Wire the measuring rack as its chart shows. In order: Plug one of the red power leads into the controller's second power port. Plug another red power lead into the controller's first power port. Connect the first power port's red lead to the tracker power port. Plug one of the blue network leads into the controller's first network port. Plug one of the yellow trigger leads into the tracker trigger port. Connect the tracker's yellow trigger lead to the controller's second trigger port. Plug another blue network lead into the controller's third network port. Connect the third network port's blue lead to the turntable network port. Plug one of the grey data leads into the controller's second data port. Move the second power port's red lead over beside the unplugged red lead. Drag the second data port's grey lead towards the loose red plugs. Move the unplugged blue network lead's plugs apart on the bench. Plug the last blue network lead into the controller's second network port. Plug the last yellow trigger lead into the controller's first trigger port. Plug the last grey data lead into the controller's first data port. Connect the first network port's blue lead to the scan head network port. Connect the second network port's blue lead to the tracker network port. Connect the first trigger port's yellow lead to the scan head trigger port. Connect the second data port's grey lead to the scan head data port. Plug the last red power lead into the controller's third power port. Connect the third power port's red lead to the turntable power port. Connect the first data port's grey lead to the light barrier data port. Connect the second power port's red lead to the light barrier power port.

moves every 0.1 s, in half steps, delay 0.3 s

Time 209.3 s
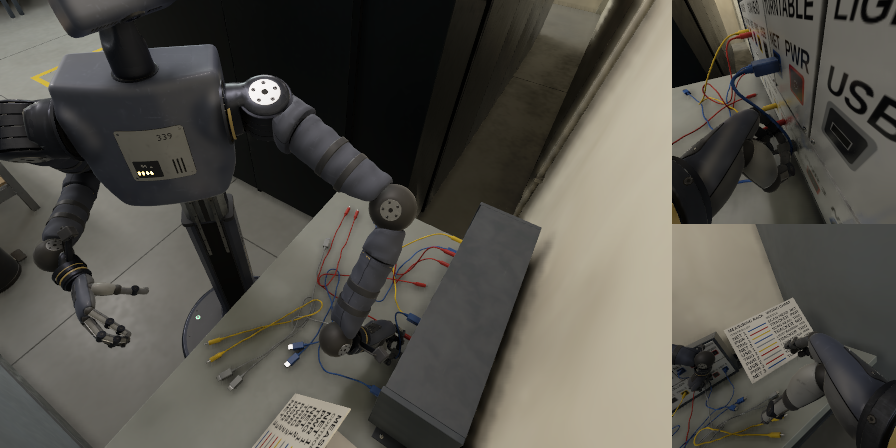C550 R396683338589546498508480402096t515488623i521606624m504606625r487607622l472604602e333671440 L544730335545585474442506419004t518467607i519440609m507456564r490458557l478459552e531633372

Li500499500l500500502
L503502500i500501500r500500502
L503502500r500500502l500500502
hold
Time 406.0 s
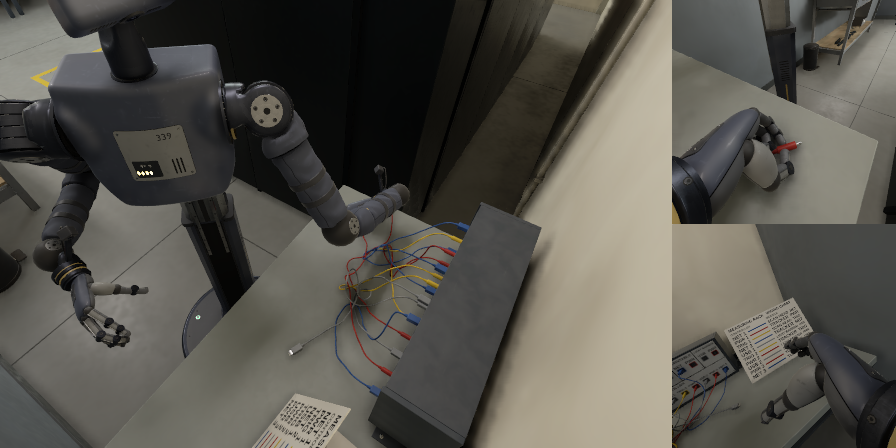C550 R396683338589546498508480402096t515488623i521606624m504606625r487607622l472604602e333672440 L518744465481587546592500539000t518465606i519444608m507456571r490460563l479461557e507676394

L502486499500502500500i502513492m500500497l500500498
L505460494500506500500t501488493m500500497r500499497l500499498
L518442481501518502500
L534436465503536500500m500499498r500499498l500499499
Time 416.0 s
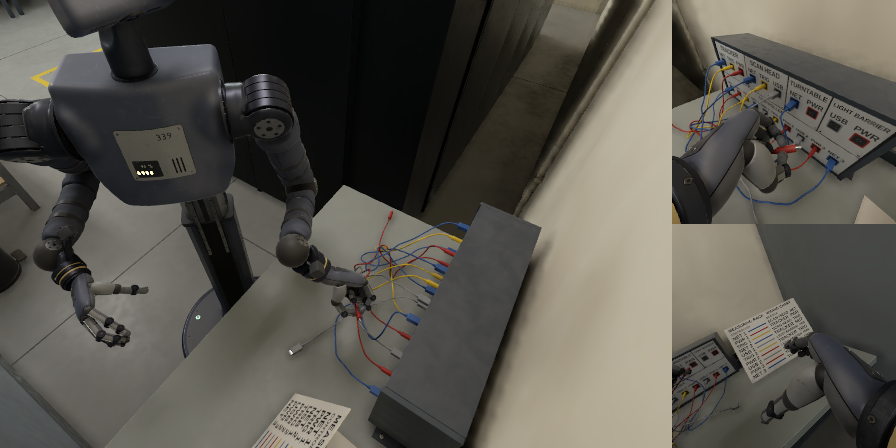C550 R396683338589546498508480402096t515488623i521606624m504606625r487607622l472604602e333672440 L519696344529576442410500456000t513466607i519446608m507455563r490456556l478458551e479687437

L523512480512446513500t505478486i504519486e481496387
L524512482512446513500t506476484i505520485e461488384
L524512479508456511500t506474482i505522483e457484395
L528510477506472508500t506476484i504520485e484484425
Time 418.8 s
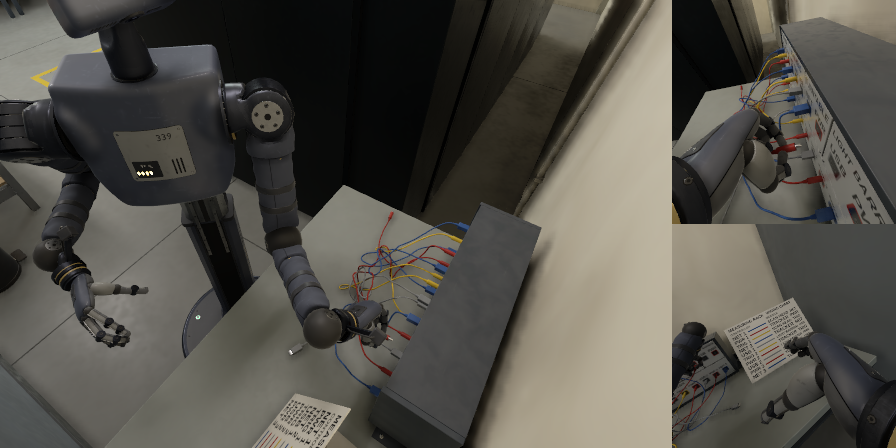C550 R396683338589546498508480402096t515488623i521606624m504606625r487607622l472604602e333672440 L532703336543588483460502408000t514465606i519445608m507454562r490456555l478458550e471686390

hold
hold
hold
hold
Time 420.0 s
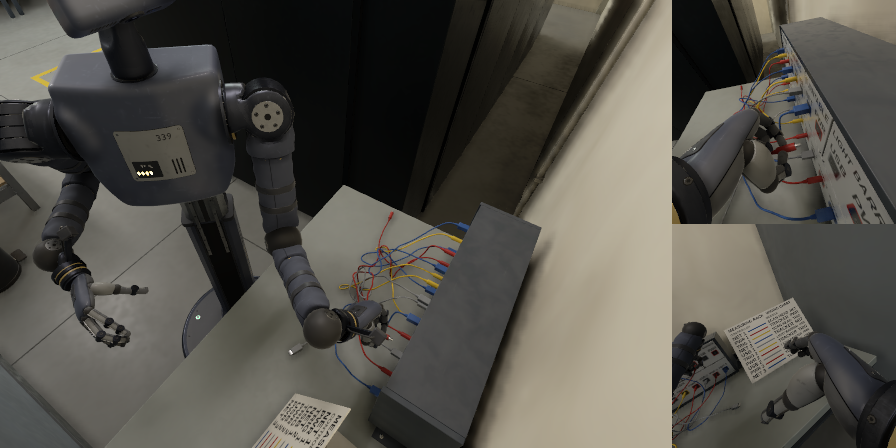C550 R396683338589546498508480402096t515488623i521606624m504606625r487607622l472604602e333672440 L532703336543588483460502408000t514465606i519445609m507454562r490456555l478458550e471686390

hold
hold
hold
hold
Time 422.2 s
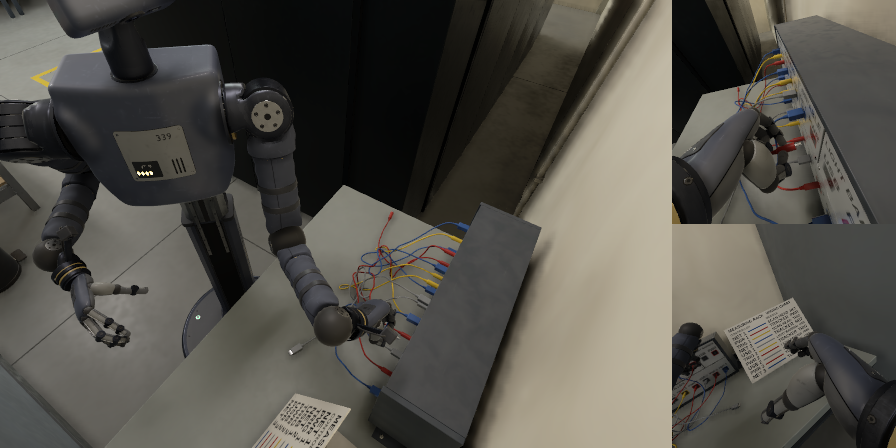C550 R396683338589546498508480402096t515488623i521606624m504606625r487607622l472604602e333672440 L537703336540590483459501409000t514465606i519445609m507454562r490456555l478458550e473686390

L506500498
hold
hold
hold
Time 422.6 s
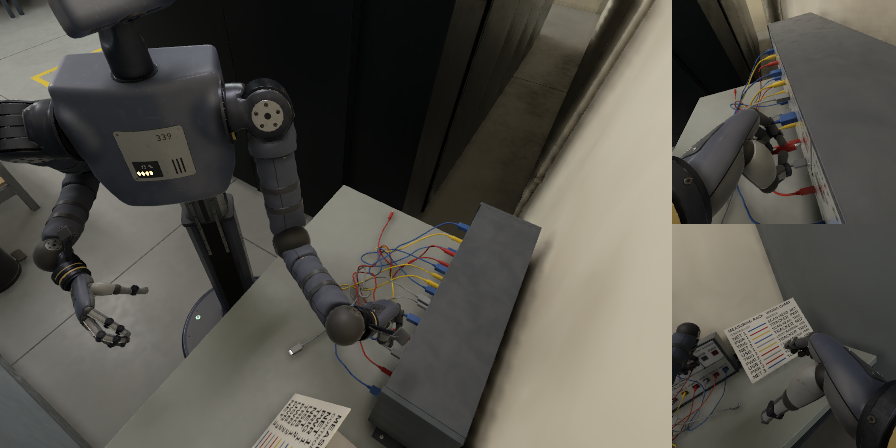C550 R396683338589546498508480402096t515488623i521606624m504606625r487607622l472604602e333672440 L541703336537591483457500410000t514465606i519445609m507454562r490456555l478458550e476685389

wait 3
L500502500
hold
L500502500
L502500499
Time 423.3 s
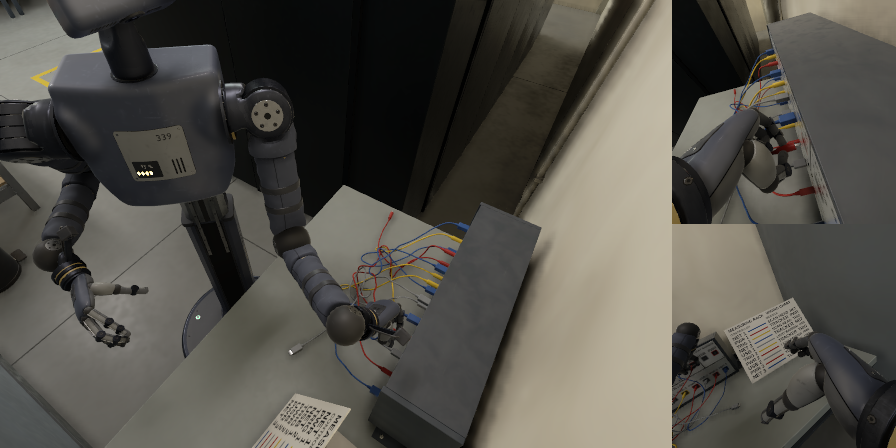C550 R396683338589546498508480402096t515488623i521606624m504606625r487607622l472604602e333672440 L541703336537591482457500410000t514465606i519445608m507454562r490456555l478458550e476685389

L505500496
L508500494
L509500496
L509500496
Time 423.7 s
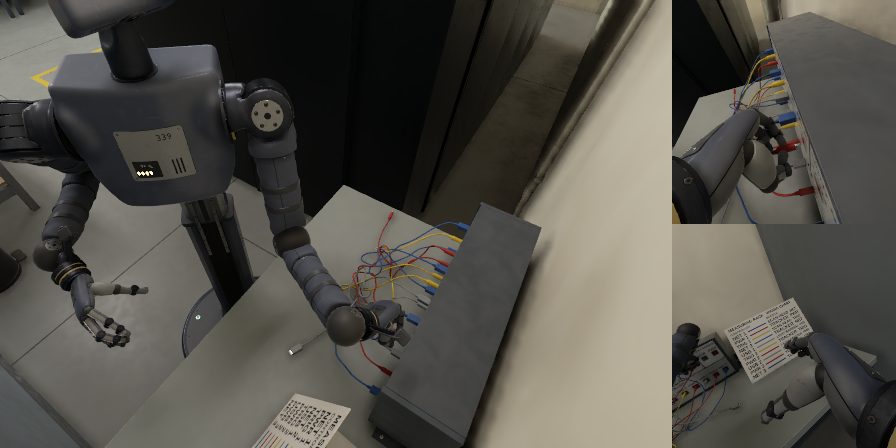C550 R396683338589546498508480402096t515488623i521606624m504606625r487607622l472604602e333672440 L541703336537591483457500410000t514465606i519445608m507454562r490456555l478458550e476685389

L508498494i503513492r500500501
L506498495t504484491i503516490
Lt505481489i504518488
Lt505479487i504520486
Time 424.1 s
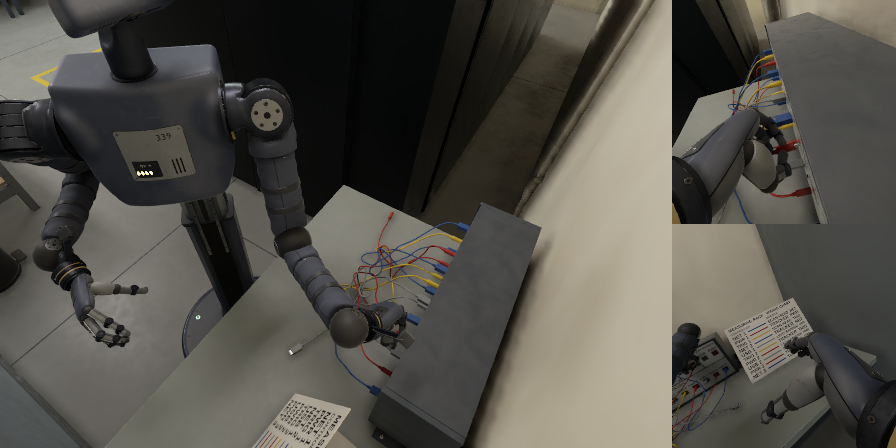C550 R396683338589546498508480402096t515488623i521606624m504606625r487607622l472604602e333672440 L542704335537591483457500410000t514465606i519445608m507454562r490456555l478458550e477685387

Lt506476484i505522482
L505496496502500499500t506475483i505523481
L504492495503502498500
L504490495502502496500
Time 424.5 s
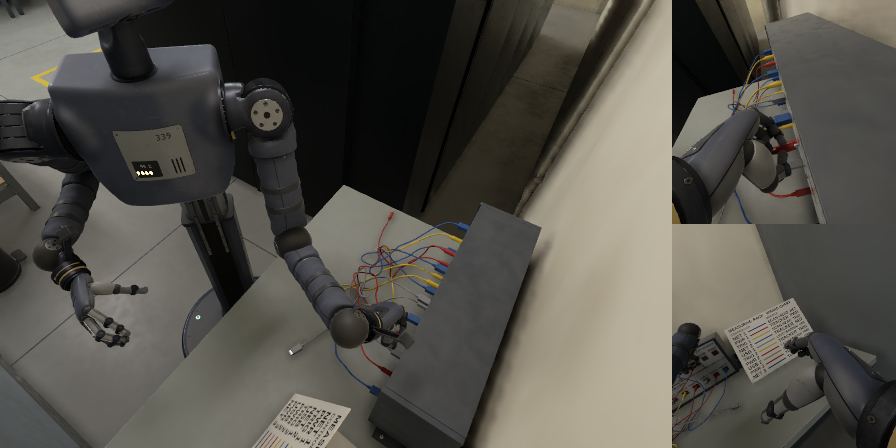C550 R396683338589546498508480402096t515488623i521606624m504606625r487607622l472604602e333672440 L542703335537591483457500410000t514464606i519445609m507454562r490456556l478458551e477685387

L505490494498500494500
L508492491
L509492488
L511492484
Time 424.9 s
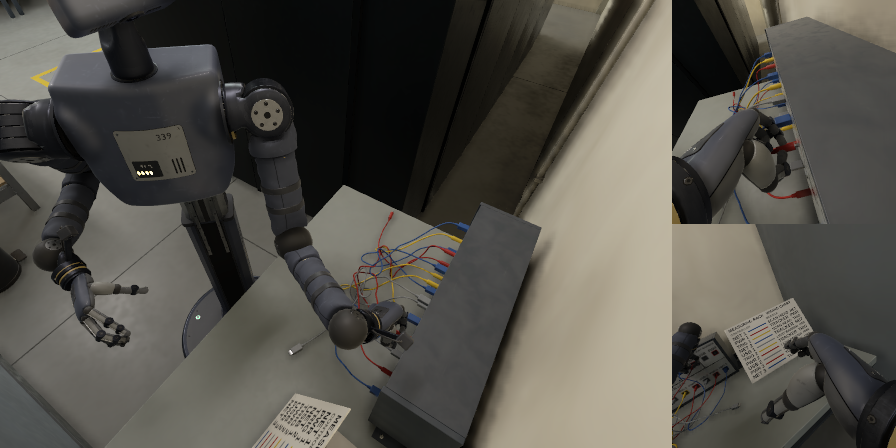C550 R396683338589546498508480402096t515488623i521606624m504606625r487607622l472604602e333672440 L542703335538591484457502410000t513464606i519445609m507454562r490456556l478458551e478685387

L512494483
L514494482
L514494479
L516494478
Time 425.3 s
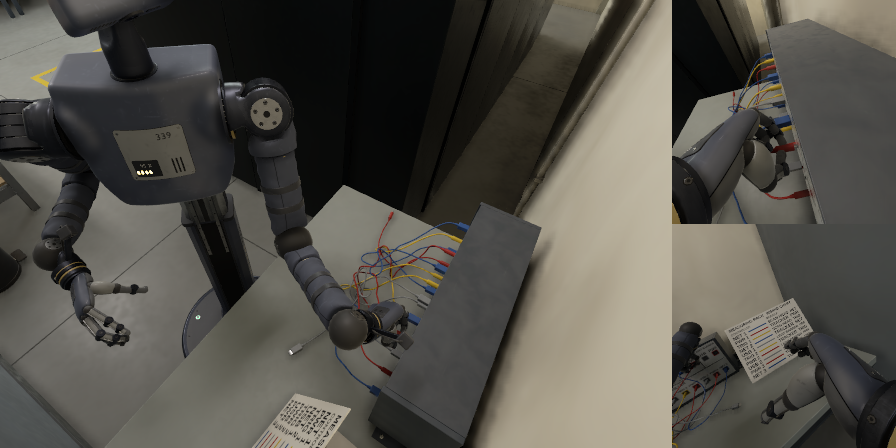C550 R396683339589546498508480402096t515488623i521606624m504606625r487607622l472604602e333672440 L543702335540590484458502409000t512463606i519444609m507454562r490456556l478458551e478684387

L516494478
hold
hold
L502498496500502500500t507482489i504520486
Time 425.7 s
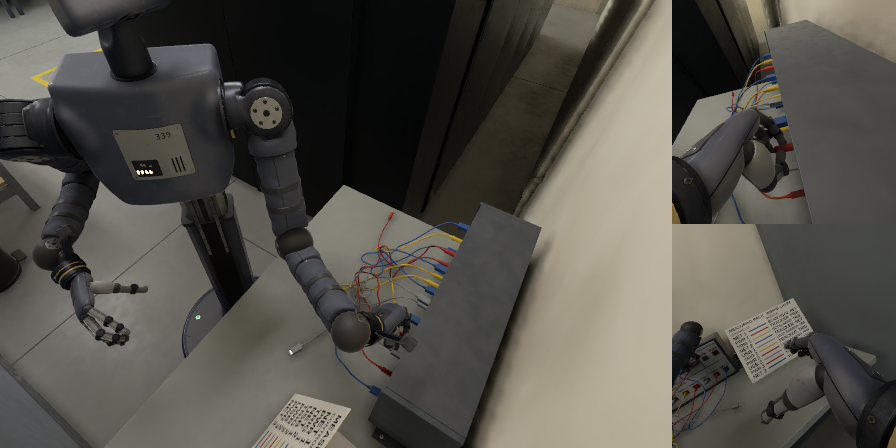C550 R396683339589546498508480402096t515488623i521606624m504606625r487607622l472604602e333672440 L544702333540590484458502409000t511463606i519444609m507454562r490456556l478458551e479684385

L494498505501500502500t502494497i501508496
L494500505t499500500i500499500
L494500502t499502499i500498500
Lt499503500i500497500
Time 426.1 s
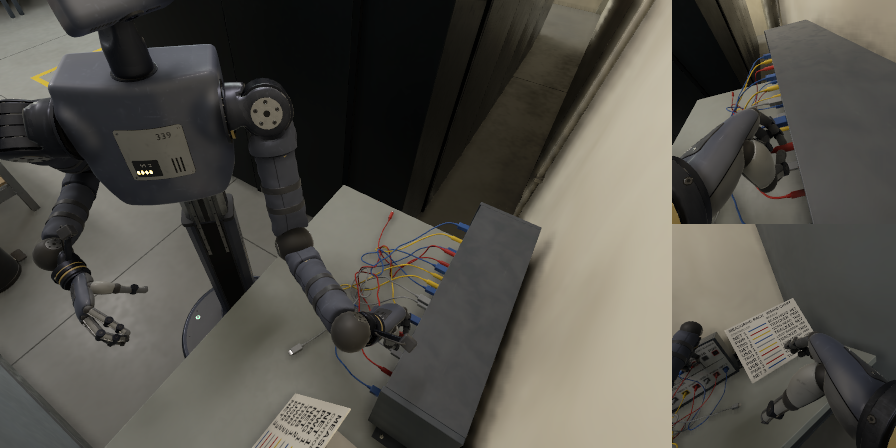C550 R396683339589546498508480402096t515488623i521606624m504606625r487607622l472604602e333672440 L544702333540590484458502409000t512463606i519444610m507454562r490456556l478458551e479684385

Lt499504500i499496500
Lt502507500i499491498m500501505r500502503l501502502
Lt504506500i499493498m500501506r500501503l501503504
Lt505504500i500496498m500502508r500501505l500501504
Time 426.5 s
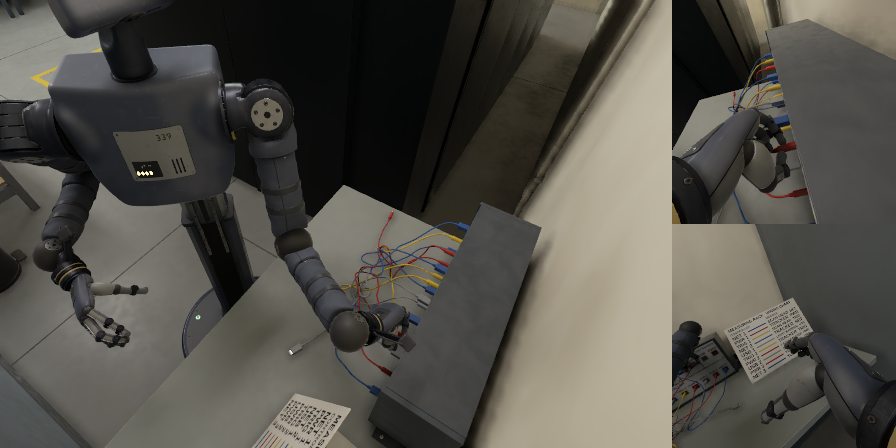C550 R396683338589546498508480402096t515488623i521606624m504606625r487607622l472604602e333672440 L543702334539591484458502409003t512466606i518441610m507454562r490456556l478458551e478684386

L501500502i500500499m499501507r500501503l500501503
Li500501500r500503504
Lt501500500m500500503r500502504l500500502
Lm500500502l501500502
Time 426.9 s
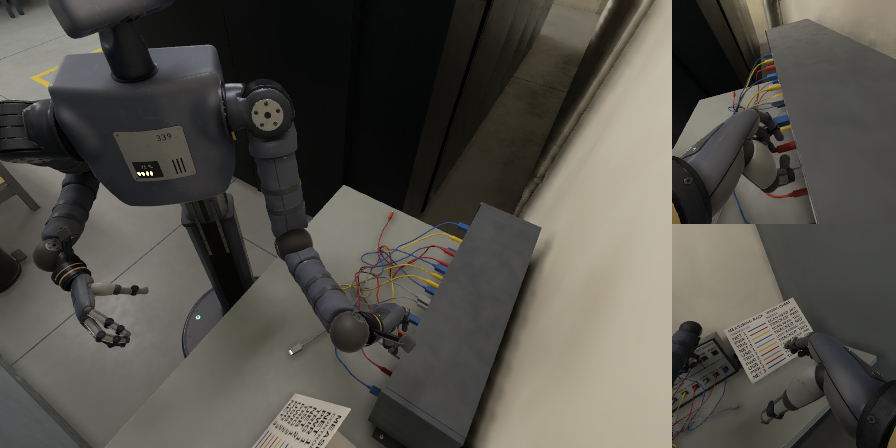C550 R396683338589546498508480402096t515488623i521606624m504606625r487607622l472604602e333672440 L543702334539591484458502409012t516472606i517433608m507456569r490458560l478460555e478684386

Lr500500502
L492486503r500500502l500500502
L476462511499502498500l500500502
L448460521496514495500t500502500i500498500e460516530
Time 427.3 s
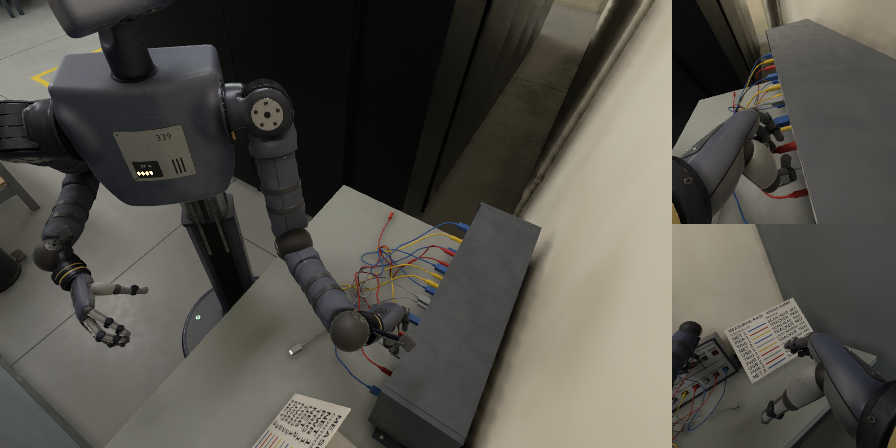C550 R396683338589546498508480402096t515488623i521606624m504606625r487607622l472604602e333672440 L543702334539591484458502409011t517472606i517434608m506457574r490460565l478460557e478684386

L419480535494532492500e441532579
L406500541490546490500e451534619
L413512537491552492500e472526636
L430520530494554495500e494512632
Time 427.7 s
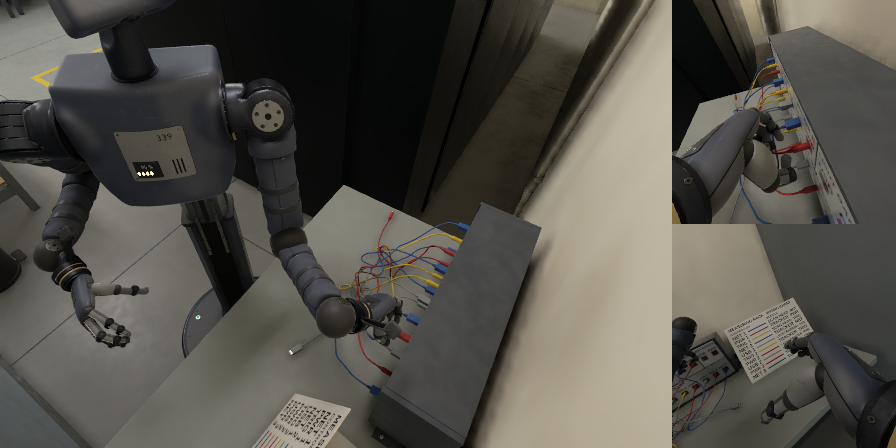C550 R396683338589546498508480402096t515488623i521606624m504606625r487607622l472604602e333672440 L538696336540590481454502411012t517472606i517434608m506457574r490460566l478461559e474686389

L447526519495554496500e505500621
L460528513497554500500e529490613
L467528510498554501500e558482604
L472528509498554501500e562474596
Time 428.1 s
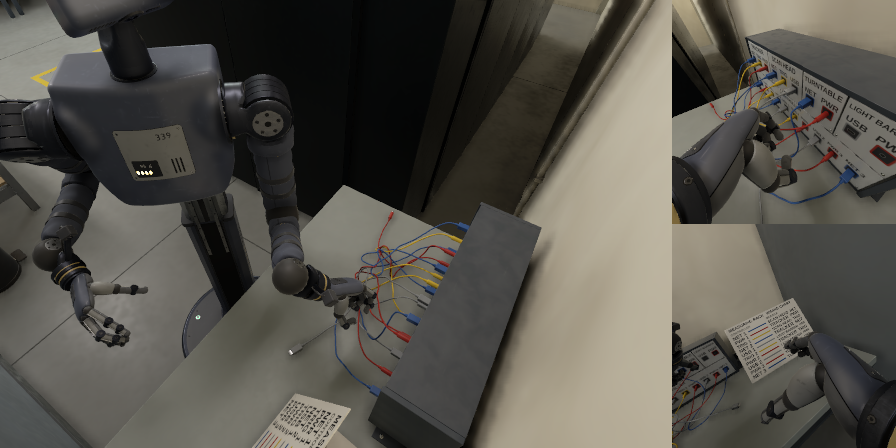C550 R396683338589546498508480402096t515488623i521606624m504606625r487607622l472604602e333672440 L519698343534586462425501434014t517474606i517432608m506457574r490460566l478461559e468691415

L473528508498556501500e541470589
L472528506500556500500
L474530505500554500500
L474534505500554500500
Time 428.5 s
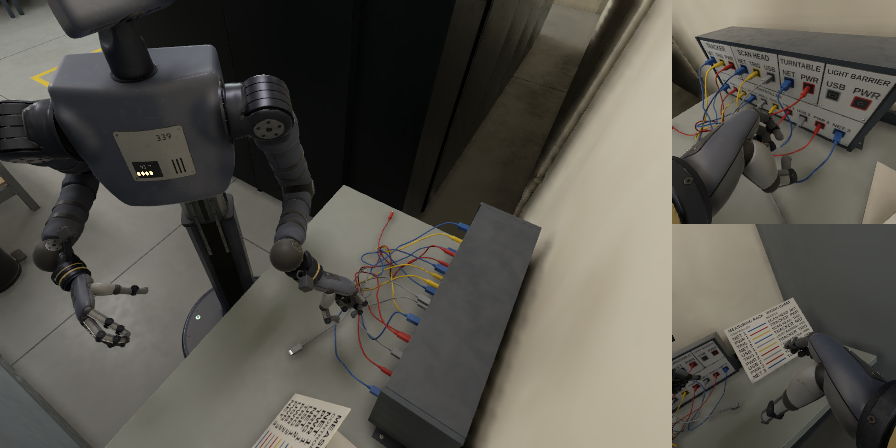C550 R396683338589546498508480402096t515488623i521606624m504606625r487607622l472604602e333672440 L511704345517585450405501469014t517474606i517432608m506457574r490460566l478461559e477688438

L472538506500556500500
L468544504501556502500e574448539
L465552504503554500500e574452522
L462558503502554499500e566460508
